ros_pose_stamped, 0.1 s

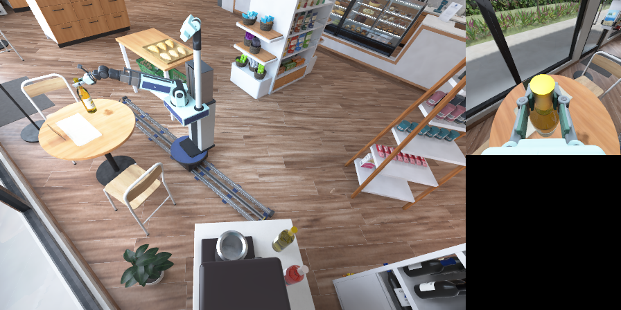R 713 -290 436, 84 -40 -37, -44 -90 0, 27. Base. Camera 766 1417 1411, -46 -42 -78, -76 64 11
pose: {position: {x: 0.7127, y: -0.2897, z: 0.4359}, orientation: {x: 0.808, y: -0.185, z: 0.546, w: 0.125}}
gripper: {position: 0.0267}
base: {forward: 0.0000, left: 0.0000, turn_left: 0.000}

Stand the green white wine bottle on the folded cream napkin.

pose: {position: {x: 0.7116, y: -0.2885, z: 0.4385}, orientation: {x: 0.808, y: -0.186, z: 0.546, w: 0.125}}
gripper: {position: 0.0000}
base: {forward: 0.0006, left: -0.0039, turn_left: -0.017}
